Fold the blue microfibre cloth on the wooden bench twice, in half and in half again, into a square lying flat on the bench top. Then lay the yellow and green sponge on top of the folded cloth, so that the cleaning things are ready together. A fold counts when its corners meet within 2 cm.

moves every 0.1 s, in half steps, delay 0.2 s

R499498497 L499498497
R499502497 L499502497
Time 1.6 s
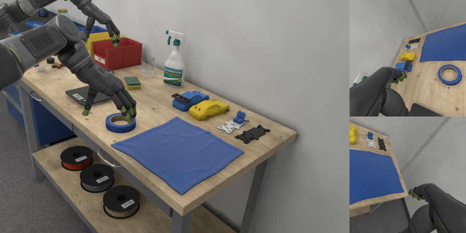C528 R464593425500600500600500498096t515488623i521606624m504606625r487607622l472604602e423547346 L434579537500600500400500502096t515512623i521394624m504394625r487393622l472396602e342567545

R499514497e505516503 L501510498e502514501
R501528498e510534504 L502524497e504528500
R502542497e513548501 L502538497e504540498
R504550498e515554502 L502548497e498542496
R502558497502500501500e518558502 L503558499502500501500e494542494
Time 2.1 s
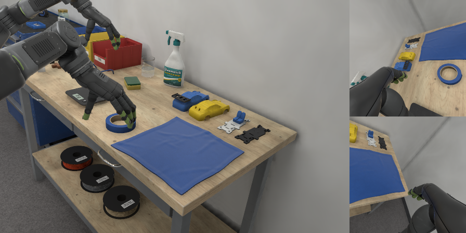C528 R464599425500600500600500498096t515488623i521606624m504606625r487607622l472604602e425552346 L434584537500600500400500502096t515512623i521394624m504394625r487393622l472396602e342571545

R501556498e518558502 L501556498e496544495
R499550497e518554502 L499548497499500502500e500544496
R499544497e517550503 L499542497e500542496
R499540497499500502500e517548503 L501540498e500540496
R498542499e516548505 L501540498e500540496
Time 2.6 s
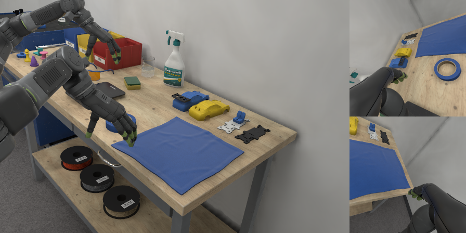C528 R464613425499600501600501498096t515488623i521606624m504606625r487607622l472604602e429567345 L435598537499600500400499502096t515512623i521394624m504394625r487393622l472396602e341582544

R498540499e517546503 L499538497e500540496
R498538499e517544503 L499538497e501540494
R499540497e518548502 L499540497e500542493
R499544497e519552503 L499542497e501546494
R499540497e519548503 L498538496e501546494
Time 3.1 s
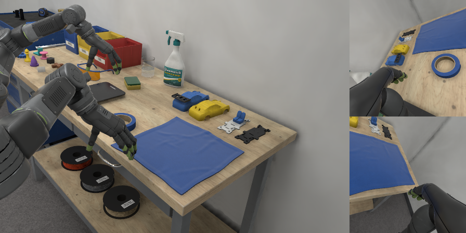C528 R464623425498600500600502498096t515488623i521606624m504606625r487607622l472604602e434579345 L435608537499600500400499502096t515512623i521394624m504394625r487393622l472396602e341592542

R498538499e519546503 L497538498e500544493
R497538498e519548503 L496538500e500546493
R497534498e520548506 L496536500e503546492
R496528500501500498500e518544504 L494528499e504548493
R494518499e516536505 L495518497501500498500e506544494
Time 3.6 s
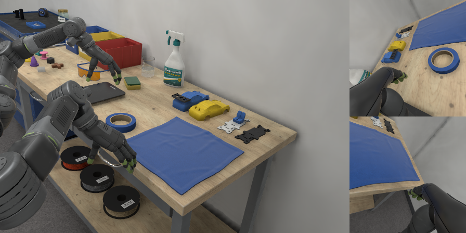C528 R464634425498600500600502498096t515488623i521606624m504606625r487607622l472604602e439591345 L435619537499600500400499502096t515512623i521394624m504394625r487393622l472396602e341604541

R494502499499500497500 L495504497
L494496499
hold
hold
hold
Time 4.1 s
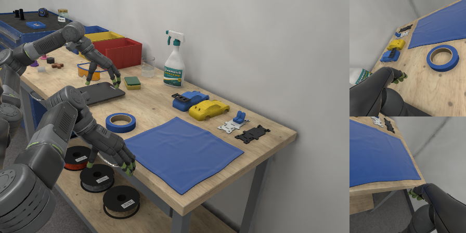C528 R463635425500600500600500498096t515488623i521606624m504606625r487607622l472604602e440595346 L434621537500600500400500502096t515512623i521394624m504394625r487393622l472396602e342609540

hold
R503498499500498500500t500504501i500496501m500496500r500496500l500497502 L503498492500498500500t500496501i500504501m500504500r500505500l500503502
R507496500500496500500t500510501i500490501m500490500r500490500l500493504 L503498483501496498500t500490501i500510501m500510500r500510500l500507504
R517494499500492500500t500510501i500488501m500488500r500488500l500491504 L510498469501492498500t500490501i500512501m500512500r500512500l500509504
R527494498501488498500t500512500i500488500m500488500r500488500l501491504 L516500456500488500500t500488500i500512500m500512500r500512500l501509504
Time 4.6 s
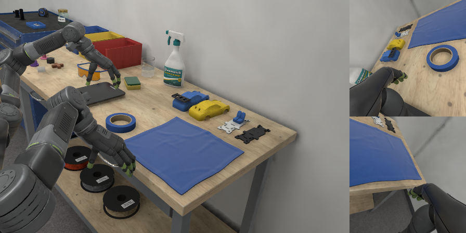C528 R464635425500600500600500499094t515493624i521600625m504602625r488602622l472601604e440595346 L435621536500600500400500501094t515507624i521400625m504398625r488398622l472399604e342609540

R537492497501484498500t500512500i500489500m500488500r500488500l501492503 L524500439500482500500t500488500i500511500m500512500r500512500l501508503
R543490499501482498500t500512500i500489500m500488500r500488500l500491502 L528502430500480500500t500488500i500511500m500512500r500512500l500509502
R544488502501480498500t500513500i500489500m500488500r500488500l500487501 L529500424499478497500t500487500i500511500m500512500r500512500l500513501
R546488503501478498500t500512500i500489500m500488500r500489500l500488500 L529498424499476497500t500488500i500511500m500512500r500511500l500512500
R548492502501478498500i500496500m500498500r500495500l500495500 L532498423501476498500i500504500m500502500r500505500l500505500
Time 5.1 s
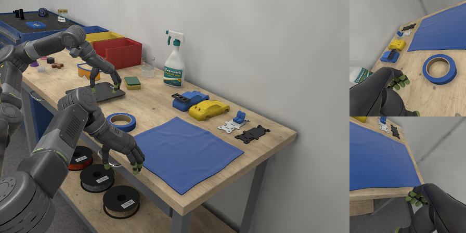C528 R474634425501600500599499513056t515511624i521582626m504582625r488582622l472585609e441597343 L441622521500600500401500486056t515489624i521418626m504418625r488418622l472415609e347603540

R550494499501480498500t500499500i500499500m500499500l500498500 L536500424500476500500t500501500i500501500m500501500l500502500e540426473
R549498498501480498500t500501500i500498500m500498500r500498500l500498500 L539504423498476499500t500499500i500502500m500502500r500502500l500502500
R547498497501480498500t501511498i500492499m500495499 L536504424499474497500t501489498i500508499m500505499
R546498498501480498500t500502500i500498500m500498500 L532506426499474497500t500498500i500502500m500502500
R548500499501480498500t500507499i500496499m500497499 L529508428499474497500t500493499i500504499m500503499
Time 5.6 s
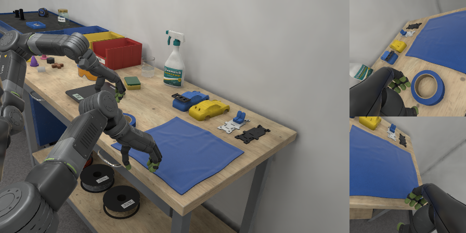C528 R487633425501600500595499531040t515520624i521574625m504575625r488575622l472577609e443602342 L450623502501600501406501465040t515480624i521426625m504425625r488425622l472423609e357584532

R549502500501478498500t499496500i500503500m500500501 L532512430499474497500t499504500i500497500m500500501e564436451
R550500499501478498500t500497500i500502500 L536514428499474497500t500503500i500498500e580452458
R549500498501480498500 L535518430498474499500e590466462
R549502498501482498500 L534520431498474499500e592472459
R548502495501480498500 L533524429501474498500e596480456
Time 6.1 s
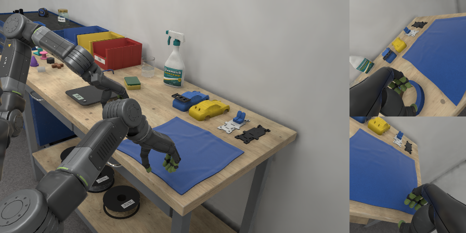C528 R500633425502600501588498548039t515520624i521574625m504574626r488575622l472577609e445606344 L458626485502600502417502445039t515480624i521426625m504426626r488425622l472423609e374568519

R546504494501480498500 L532526430501476498500e598486453
R541506495501484498500 L528526437501478498500e590496458
R534502498502488497500 L525520449499482497500e576504470
R521502501501490498500 L514516466498486499500e558512482
R512500500 L508510479498492499500e539514494
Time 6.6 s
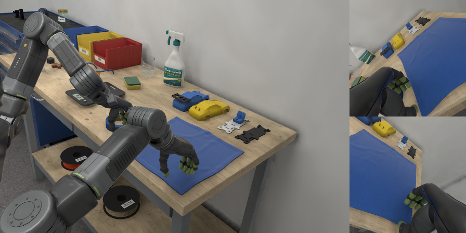C528 R511635424502600502580497560040t515520624i521574625m504574626r488575622l472577609e446610348 L466633469502600503429504429040t515480624i521426625m504426626r488425622l472423609e396565507

hold
hold
L498496499500500500500
hold
hold
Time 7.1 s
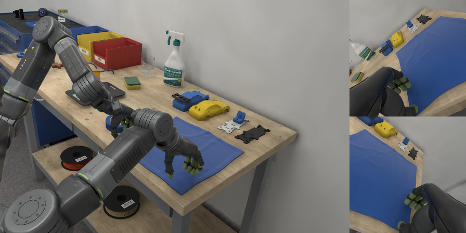C528 R513635424502600502578497562040t515520624i521574625m504574626r488575622l472577609e446611349 L467634466503600502432503427040t515480624i521426625m504426626r488425622l472423609e400567507

R499498497
hold
L498496496
hold
hold
hold
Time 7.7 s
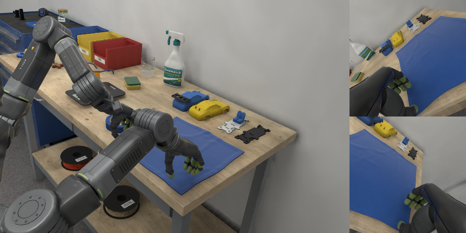C528 R513635424502600502578497562040t515520624i521574625m504574626r488575622l472577609e446611349 L467634466502600502432503427040t515480624i521426625m504426626r488425622l472423609e400567506

R497506498500498500500 L498504499e513508506
R497514498 L498514499e520516510
R498522499 L500522500e523520512
R501526498 L500524500e521522511
R501522498 L500520500e520520510
R499518497 L497516501
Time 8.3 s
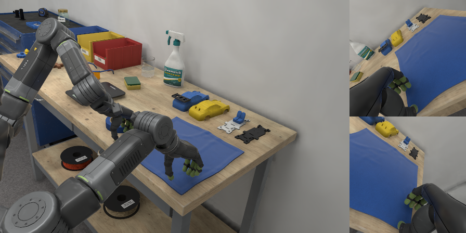C528 R513639425502600502578497563040t515520624i521574625m504574626r488575622l472577609e447613349 L467638466502600502432503427040t515480624i521426625m504426626r488425622l472423609e404570509

Le513512506
L497502498
hold
hold
hold
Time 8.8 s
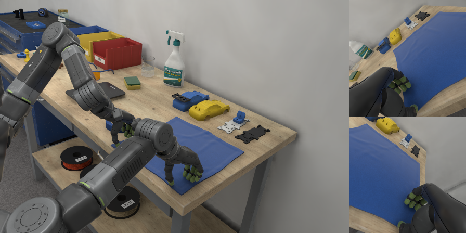C528 R513642424503600502578497563040t515520624i521574625m504574626r488575622l472577609e447614348 L467641467502600502432503427040t515480624i521426625m504426626r488425622l472423609e406573510

hold
hold
R495496497
hold
hold
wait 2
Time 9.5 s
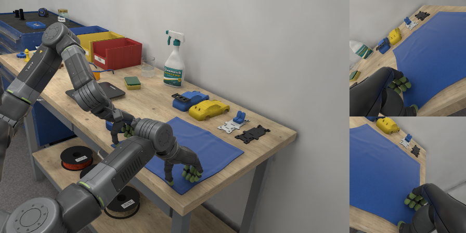C528 R513642424502600502578497563040t515520624i521574625m504574626r488575622l472577609e447614348 L467641467502600502432503427040t515480624i521426625m504426626r488425622l472423609e406573510

R498500499 L498500499
R498502499 L498502499
R497504498 L498504499
R498504496 L497504498
R498506496 L498504496
R498506499 L499504497
R498506499m500500499 L498506499
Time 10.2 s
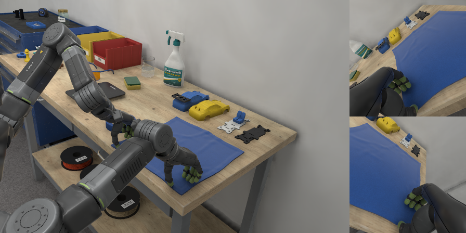C528 R513643424502600502578497563040t515520624i521574625m504574626r488575622l472577609e447615347 L467642467502600502432503427040t515480624i521426625m504426626r488425622l472423609e406573510

R498506499 L498506499
Rt500499501 Lm500500499
Lt499501501
hold
hold
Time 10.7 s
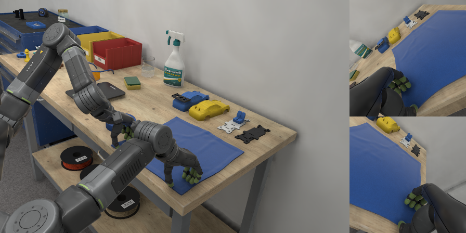C528 R513643424502600502578497563039t515520624i521574625m504575625r488575622l472577609e447615347 L467643466503600502432503427039t515480624i521426625m504426625r488425622l472423609e407573510

Rt500504500i500496500m500496500r500495500l500494500 Lt500496500i500504500m500504500r500505500l500506500
Rt500505500 Lt500495500
Ri500496500m500496500r500495500l500494500 Li500504500m500504500r500505500l500506500
Rt500505500i500496500m500496500r500495500l500495500 Lt500495500i500504500m500504500r500505500l500505500
R501504498t500505500i500496500m500496500r500495500l500495500 Lt500495500i500504500m500504500r500505500l500505500
Rt500505500i500495500m500496500r500495500l500495500 Lt501495500i500505500m500504500r500505500l500505500
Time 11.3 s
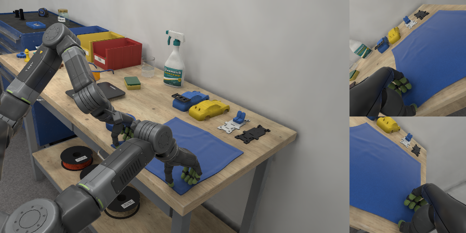C528 R513643424502600502578497563033t515522625i521570625m504570625r488569622l472570609e447615348 L467643466502600502432503427032t514477625i521430625m504430625r488431622l472430609e407573510

Rt500506500i500495500m500496500r500495500l500495500 Lt501494500i500505500m500504500r500505500l500505500
R498504499t500506499i500495500m500496500r500495500l500495500 Lt501494499i500505500m500504500r500505500l500505500
Rt500507499i500495500m500496500r500495500l500495500 Lt501493499i500505500m500504500r500505500l500505500
Ri500495500m500496500r500495500l500495500 L497502501t500494500i500505500m500504500r500505500l500505500
Rt500504500i500494500m500496500r500495500l500495500 L497502501i500505500m500504500r500505500l500505500
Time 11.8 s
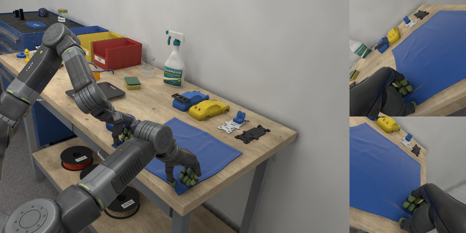C528 R513643424502600502578497563020t515529624i521563626m504564625r488561622l472561609e447615347 L467643466502600502432503427020t515472624i521437626m504436625r488439622l472439609e407573510

R498504499t500503500i500494499m500496500r500494500l500495500 Lt500496500i500506500m500504500r500505500l501505500
Rt500504500i500494499m500496500r500494500l501495500 Lt500494500i500506500m500504501r500505500l501505500
Rt500504500i500494500m500496500r500494500l501495500 L498504499t500494499i500506499m500504500r500505500l500505500
R499506497t500504500m500496500r500494500l500495500 Lt500494500i500507499m500505500r500506500l500505500
Rt500505500i500495500m500496500r500495500l500495500 Lt500494500i500507500m500505500r500506500l500505500
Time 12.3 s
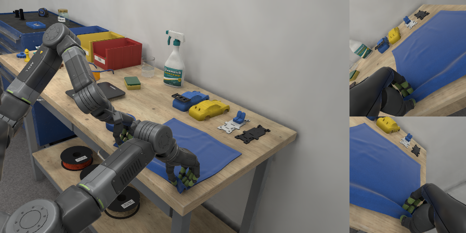C528 R513643424503600502578497563008t515534624i521556625m504558625r488552622l472554609e447615347 L467643466503600502432503427007t515466625i521444626m504442626r488447622l472446609e407573510

Rt500505500i500493499m500496500 Lt500494500m500505500
Rt500506499m500495500r500498499 Lt500498499i500507498m500506500
Rt500502499i500497499m500495500 Li500503499m500506500
Rm500495500 Lm500507499
Rm500494499 Lt500489498i499504499m500501499
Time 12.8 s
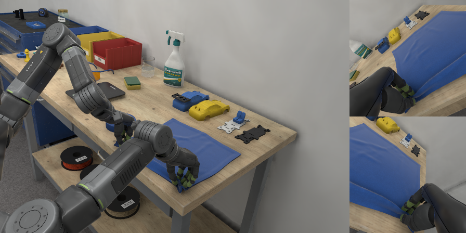C528 R513643424503600502578497563003t515534625i521552626m504553626r487547622l472549609e447615347 L468643467503600502432504427003t515467626i522449626m504449626r488453622l472451609e407573510

Rt500508498i500496499m500499499 Lt501484496i499506498m500501498
Rt500513497i499494498m500499499 Lt501481495i499508497m500501498
Rt501517495i499492497m500498498
hold
R499504497t502524492i499487495m501495498 Lt502475491i498514495m501506497
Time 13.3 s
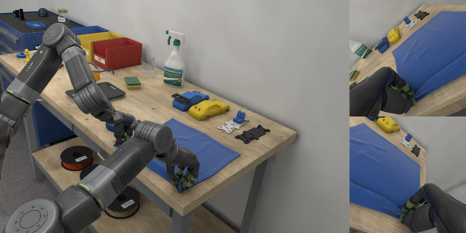C528 R513643424503600502578497563002t515534625i521551626m504551625r487547621l472549609e447615347 L467643466503600502432503427002t515465626i522448626m504448626r488453622l472451609e407573510

R498502496t504534485i498481492m501492496 L496502500t504465483i497520491m501509495e507508504
R496496495t504538482i497479490m501491495 L494496499t505461480i497522489m501510494e509512508
R494488494t504538481i497479489m500490494 L492488497499500502500e505512510
R493478493 L492478495499500502500e502510508
R493472493i497477489 L489470491499500502500e501508506
R493468493 L489468488498500503500
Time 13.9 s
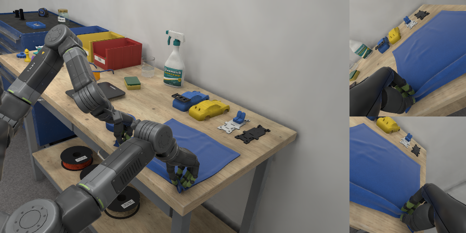C528 R513642424502600502578497563000t515536625i521552626m503551625r487547621l472549609e447614347 L467642466502600502432503427000t516463625i523448626m504449625r488453622l472451609e407575512

R492468490 L490468489498500503500e505504503
R489470488 L492470490498500503500
R489472488 L492472490498500503500
R489472488 L491472487497500505500
R489470488 L490470486497500505500
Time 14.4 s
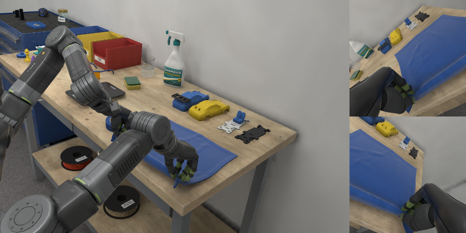C528 R511635422503600502578497563000t515536625i522552626m502550625r487547621l472549609e446610345 L465634464499600500432500427000t516463625i523448626m504449625r488453622l472451609e407575513

R487472487 L487470487495500504500
R488474485501500503500 L487472487496500502500e499498497
R489474484 L487474487495500504500
R487476483499500502500 L488476485495500504500
R486476482 L488474485495500504500
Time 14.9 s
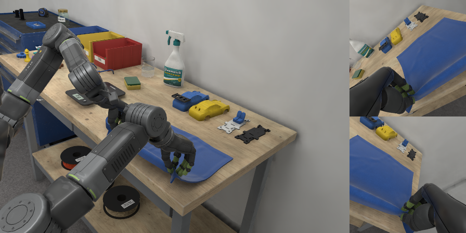C528 R508628419502600502578497563000t515536625i522552626m502550625r487547621l472549609e445607343 L462627461496600497432495427000t516463625i523448626m504449625r488453622l472451609e406574512

R485476483 L488478485495500504500
R487480487 L489482488
R491486492 L491486492498500503500
R493490496 L493490496499500502500
R497494498
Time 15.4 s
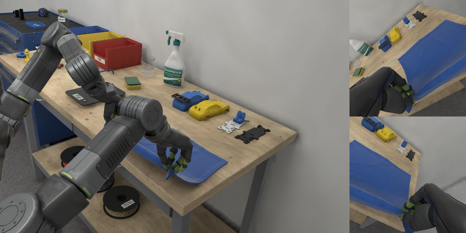C528 R505623416501600502578498563000t515536625i522552626m502550625r487547621l472549609e444605341 L459622458493600493432490427000t516463625i523448626m504449625r488453622l472451609e404572511

hold
hold
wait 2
R498494496 L498492496
R497488493 L496486495499500502500
R495476492499500502500 L494478494
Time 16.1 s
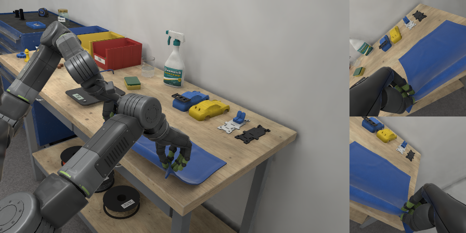C528 R505622416501600502578498563000t515536625i522552626m502550625r487547621l472549609e444604341 L459622458492599493432489427000t516463625i523448626m504449625r488453622l472451609e404572511

R494470491 L494474491496500502500
R492466490 L490470489
R490468489 L489468488496500502500
R490468489 L490466489
R490468489 L490468489498500503500
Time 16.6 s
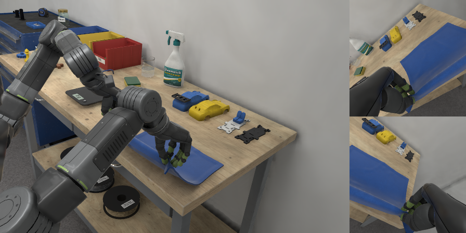C528 R504616414500600501578499563000t515536625i522552626m502550625r487547621l472549609e442601341 L458616456491599491433487427000t516463625i523448626m504449625r488453622l472451609e403570509

R490466489497500501500 L490470489498500503500e503498492
R489466491 L489472491496500502500
R491474492 L493476493496500502500
R493480493 L494480494
hold
